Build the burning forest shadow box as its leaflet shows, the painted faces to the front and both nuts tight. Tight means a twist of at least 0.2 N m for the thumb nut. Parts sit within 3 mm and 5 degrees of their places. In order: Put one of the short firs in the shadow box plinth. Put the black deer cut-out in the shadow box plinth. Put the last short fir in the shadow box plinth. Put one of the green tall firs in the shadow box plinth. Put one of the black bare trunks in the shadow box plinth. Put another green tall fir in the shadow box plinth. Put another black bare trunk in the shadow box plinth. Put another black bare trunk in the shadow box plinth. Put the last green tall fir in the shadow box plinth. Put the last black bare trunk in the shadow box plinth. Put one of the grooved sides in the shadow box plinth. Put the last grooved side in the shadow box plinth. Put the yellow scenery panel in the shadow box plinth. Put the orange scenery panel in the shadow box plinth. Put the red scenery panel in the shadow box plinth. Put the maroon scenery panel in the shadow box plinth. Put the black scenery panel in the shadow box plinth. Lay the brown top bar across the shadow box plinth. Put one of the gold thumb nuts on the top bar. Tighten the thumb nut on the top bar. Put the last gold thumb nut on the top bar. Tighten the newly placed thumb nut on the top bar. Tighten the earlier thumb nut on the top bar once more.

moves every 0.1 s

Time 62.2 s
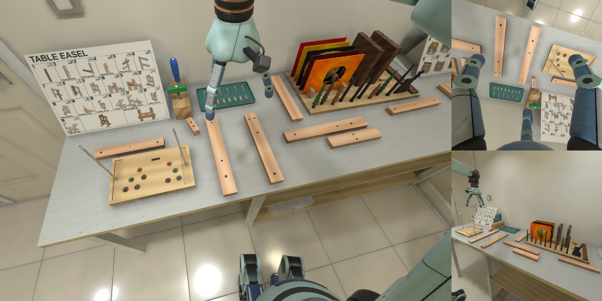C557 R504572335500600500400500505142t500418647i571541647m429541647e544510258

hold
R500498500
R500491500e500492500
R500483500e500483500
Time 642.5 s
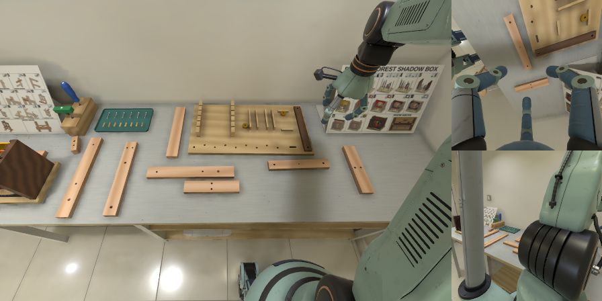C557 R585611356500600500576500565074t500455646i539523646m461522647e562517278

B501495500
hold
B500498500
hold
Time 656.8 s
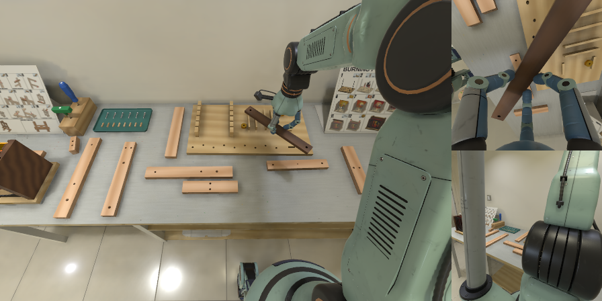C557 R548632361500600500570500571033t500469647i516511645m481512645e551521287

R477493485500488501500
R476493484500487501500
R477493484500487500500
R479493485499488500500
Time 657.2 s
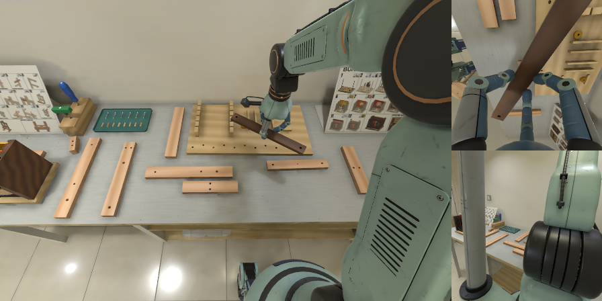C557 R537628353500600500553500585033t500469647i516511646m481512645e547518281

R479492486499488500500
R478492486500488501500
R478492485500488501500
R478492484500487500500
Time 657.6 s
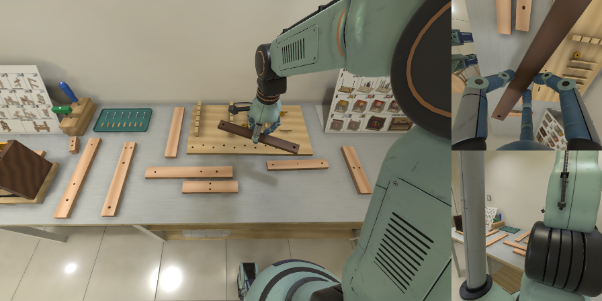C557 R527625347500600500537500593033t500469647i516511646m481512645e545515276

R478493485499487500500
R478493486499488500500
R478493485500488500500
R479493484500488501500
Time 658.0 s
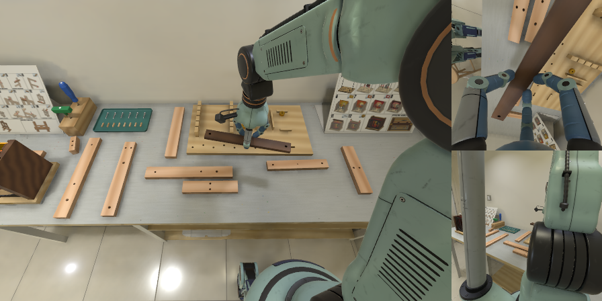C557 R519622341500600500521500598033t500469647i517511646m481512645e543513271

R481493486499489501500
R483494488499491500500
R486495491500492500500
R489496492500494500500
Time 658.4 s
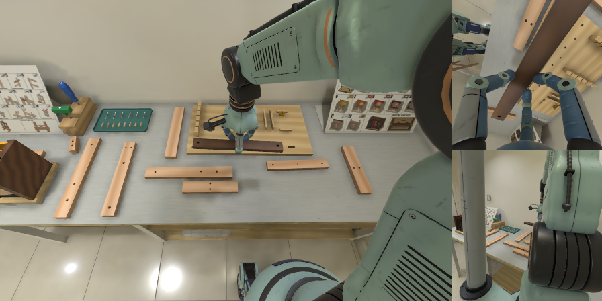C557 R510619335500600500504500600033t500469647i517511646m481512645e542512268

R492498494500496501500
R495499496500497501500
hold
hold
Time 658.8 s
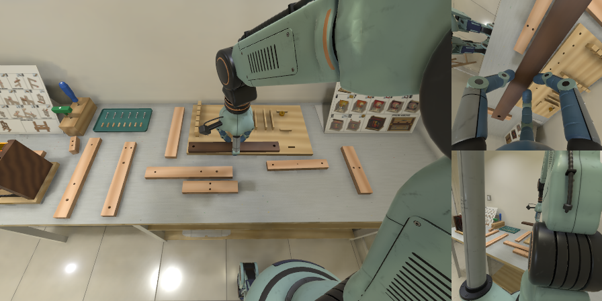C557 R507619333500600500500500600033t500469647i517511646m481512645e541511267

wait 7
B500501500
B500503500
B500505500
B499507500
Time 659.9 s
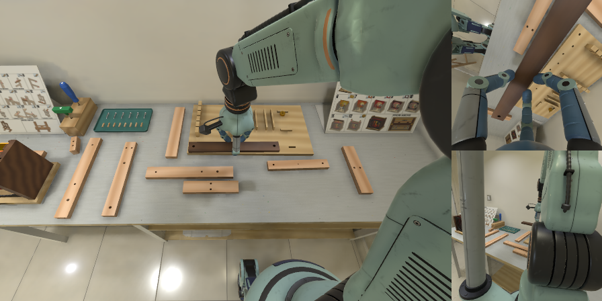C557 R507619333499600500500500600033t500469647i517511646m481512645e541511267

B499509500
B499510500
B500512499
B500513499
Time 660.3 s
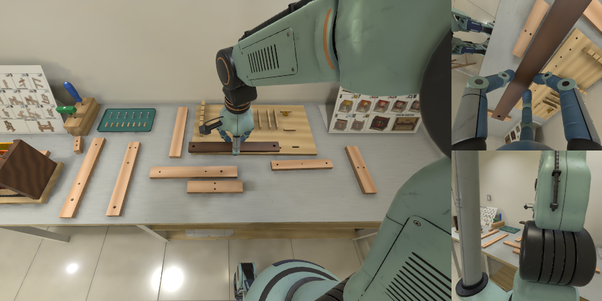C557 R507619334499600500500500600033t500469647i517511646m481512645e541511267

B499515500
B498517500
B499518500
B499519499
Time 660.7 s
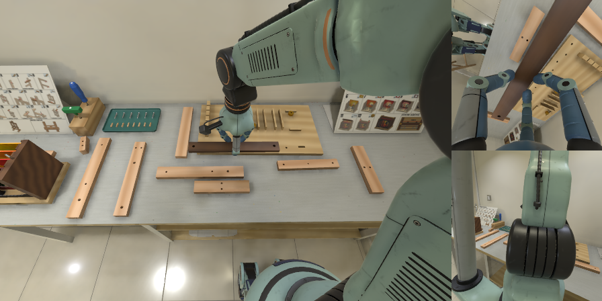C557 R507619334500600500500500600033t500469647i517511646m481512645e540511267

B499521499
B498523500
B498524500
B498525499
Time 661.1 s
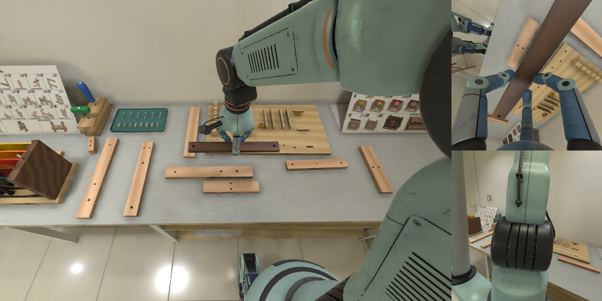C557 R507619333500600500500500600033t500469647i517511646m481512645e540511267

B499527499
B499528500
B498529500
B498530499
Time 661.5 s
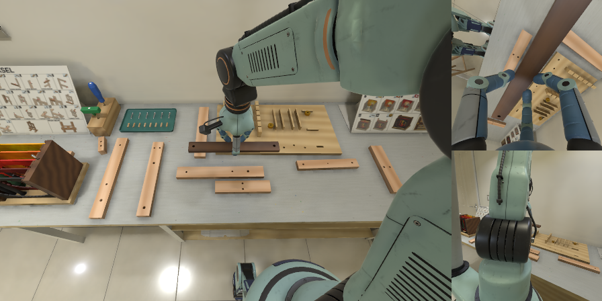C557 R508619333500600500500500600033t500469647i517511646m481512645e541511266

R500499499 B498531499
B498532499
B498534499
B498535499
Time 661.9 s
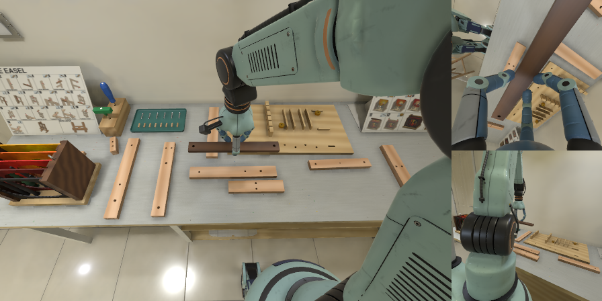C557 R507618333499600500500500600033t500469647i517511646m481512645e539511267

B498536500
B497537500
B497537499
B498537499
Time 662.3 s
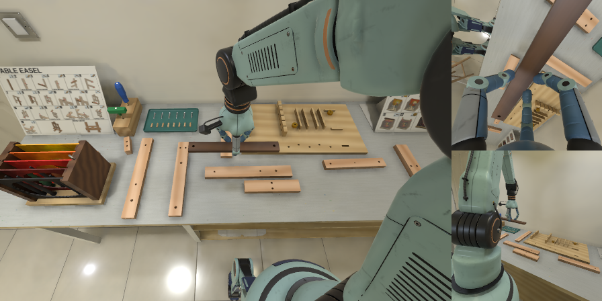C557 R507618333500600500500500600033t500469647i517511646m481512645e541511267

B498538499
B498538499
B498539499
B497540499
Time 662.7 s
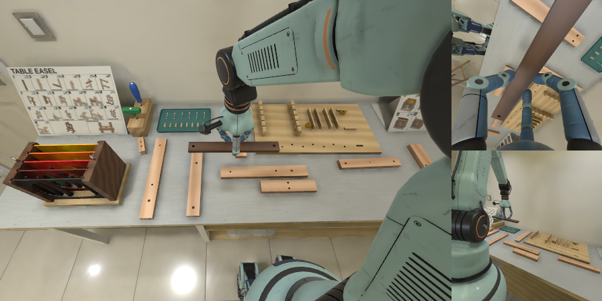C557 R507618333500600500500500600033t500469647i517511646m481512645e541511267

B497541499
B497541499
B498541499
B498541499
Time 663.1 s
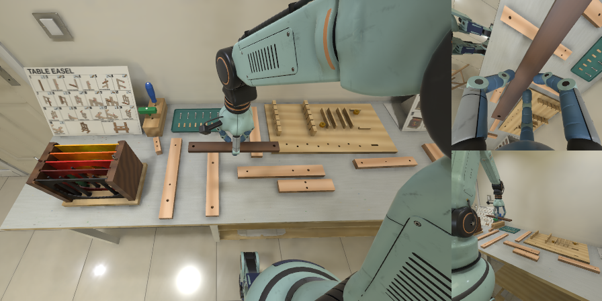C557 R507618333500600500500500600033t500469647i517511646m481512645e541511267

B497540499
B497540499
B497541499
B498541499
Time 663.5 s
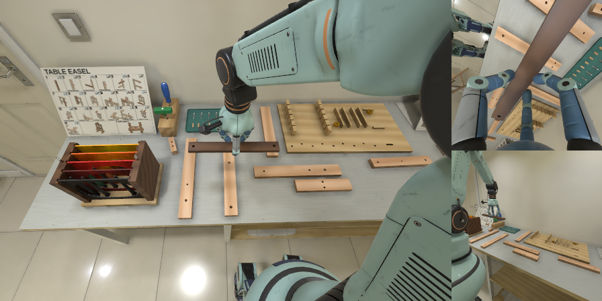C557 R507618333499600500500500600033t500469647i517511646m481512645e541511267

B498541499
B498540500
B497541500
B497540499
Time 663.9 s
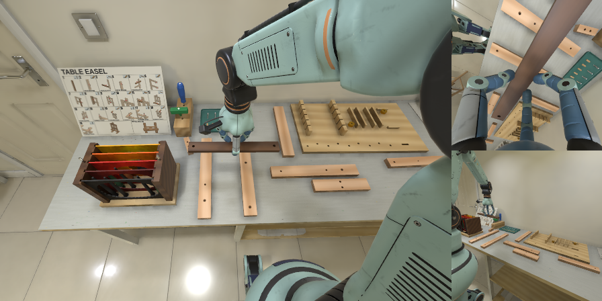C557 R507618333500600500500500600033t500469647i517511646m481512645e541511267

B497540499
B498539499
B498538499
B498537499
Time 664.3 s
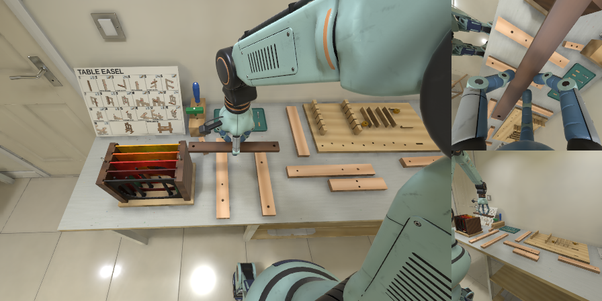C557 R507618333500600500500500600033t500469647i517511646m481512645e539511267

B497537499
B497537499
B498535499
B498534499
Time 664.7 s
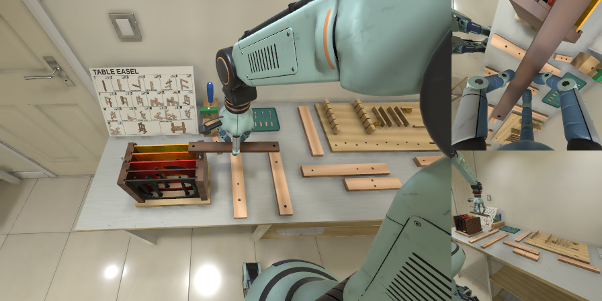C557 R508618333500600500500500600033t500469647i517511646m481512645e542511267

B498533500
B498533500
B498531499
B498531499
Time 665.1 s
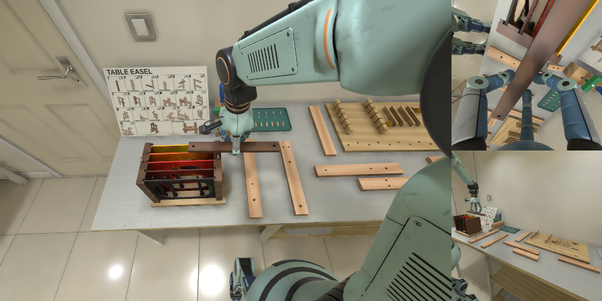C557 R507618333500600500500500600033t500469647i517511646m481512645e540511267

B498529499
B498528500
B499526500
B499525499
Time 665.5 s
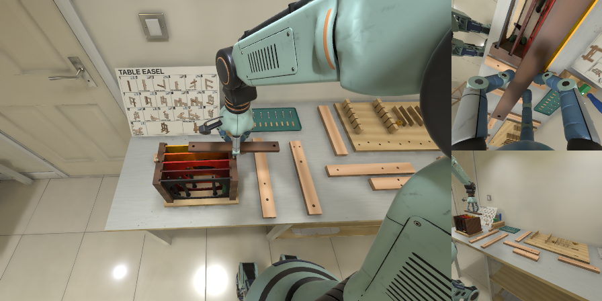C557 R507618333500600500500500600033t500469647i517511646m481512645e541511267

B499524499
B498523499
B498520500
B499519500
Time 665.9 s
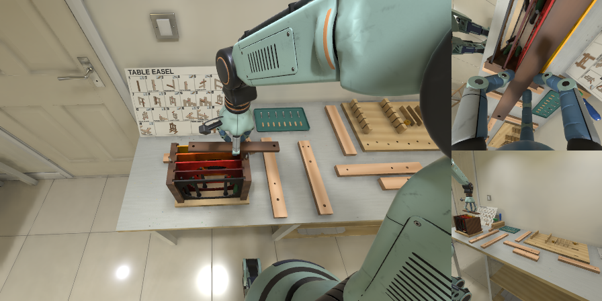C557 R508618333500600500500500600033t500469647i517511646m481512645e542511267

B499518500
B499517499
B499515499
B499513500
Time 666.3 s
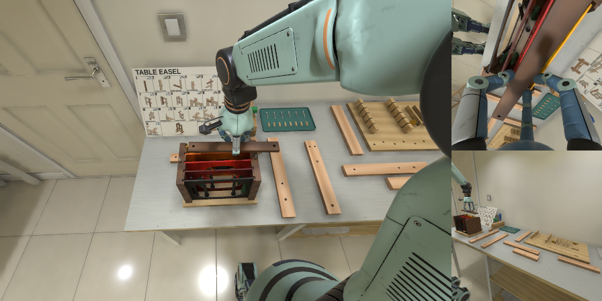C557 R508618333500600500500500600033t500469647i517511646m481512645e542511267

B499511500
B500509500
B500508500
B500507500
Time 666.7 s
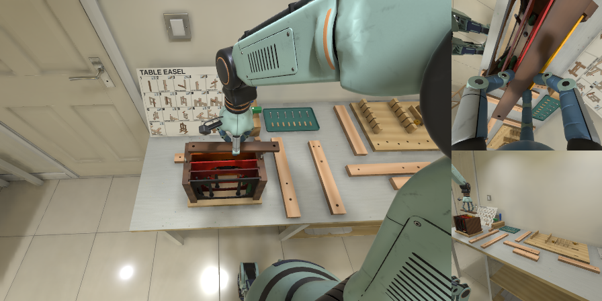C557 R507618333500600500500500600033t500469647i517511646m481512645e541511267

B499505500
B499503500
hold
hold
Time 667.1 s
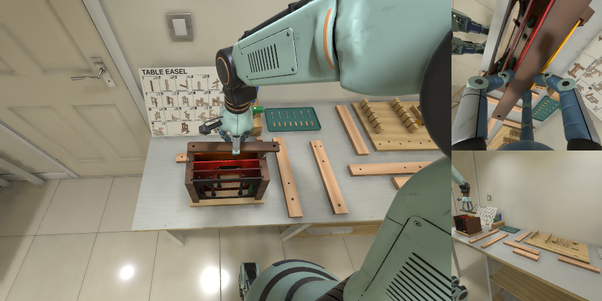C557 R507618333500600500500500600033t500469647i517511646m481512645e541511267

hold
hold
hold
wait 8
R498500499
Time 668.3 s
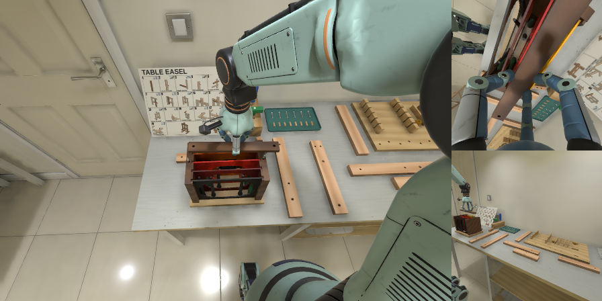C557 R507618333500600500500500600033t500469647i517511646m481512645e541511267

R497501498
R494502497500499499500
R492503496
R491504496501499499500
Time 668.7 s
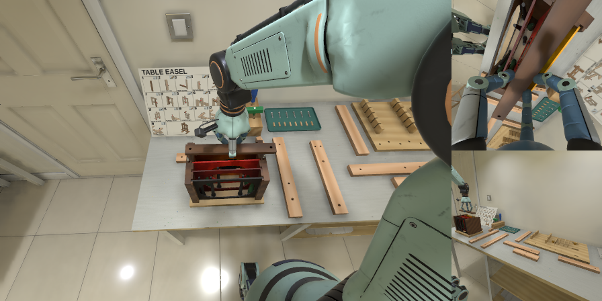C557 R505619332500600500499500600033t500469647i517511646m481512645e540511267

R492504496
R493505496500499500500
R494506497500499500500
R496508498
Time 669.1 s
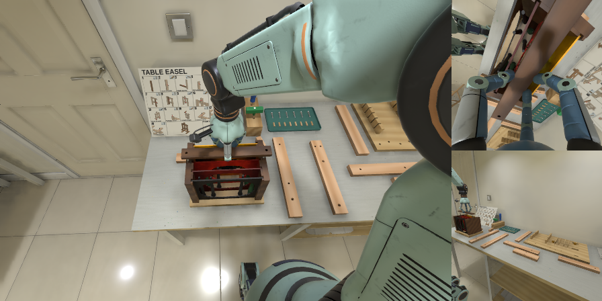C557 R502622331501600501497499600033t500469647i517511646m481512645e539512267

R498508499
R500507499
R501504499
R501502500
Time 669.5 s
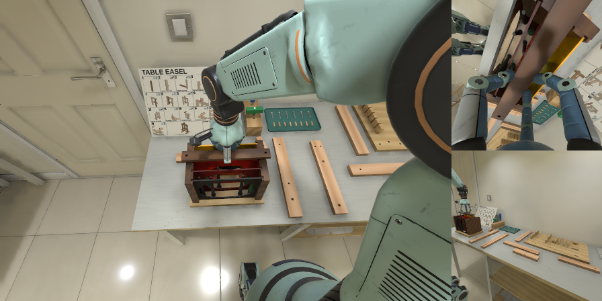C557 R502625330501600501497499600033t500469647i517511646m481512645e538512268

hold
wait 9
R499501501
R500502501
R500502500
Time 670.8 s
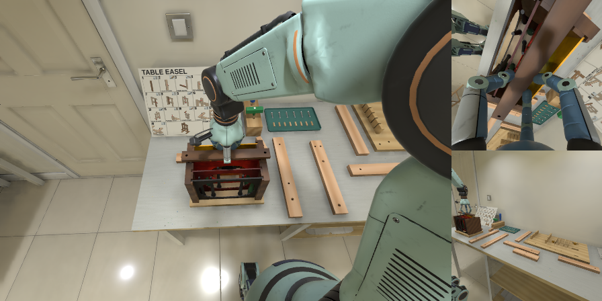C557 R501625331501600501497499600033t500469647i517511646m481512645e538513269

R500502500
R500502500
R500502500
R500502500
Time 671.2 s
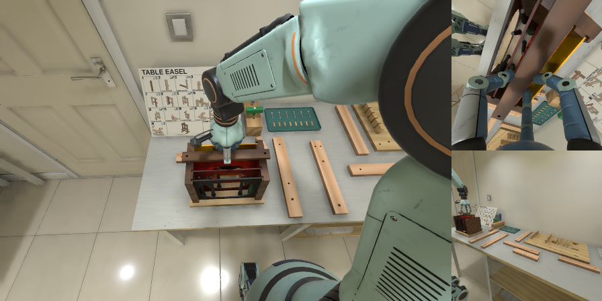C557 R502626331501600501497499600033t500469647i517511646m481512645e537513269

R499502500
hold
hold
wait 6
R501500500
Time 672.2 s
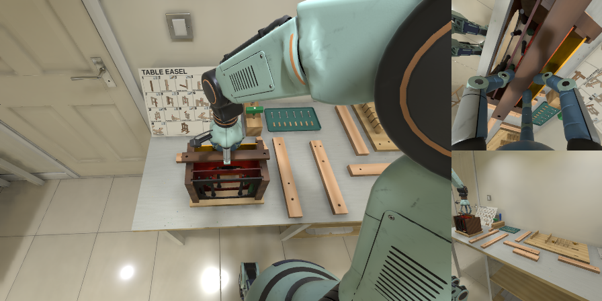C557 R501627331501600501497499600033t500469647i517511646m481512645e537513270

R501501500
R501501499
R501501499
R501502500
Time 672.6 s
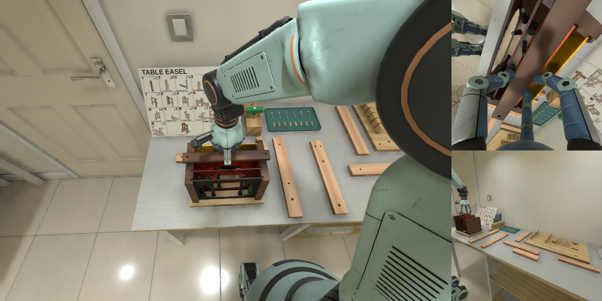C557 R502627330501600501497499600033t500469647i517511646m481512645e537513270

R500503501
R500503500
R500502500
R500502500
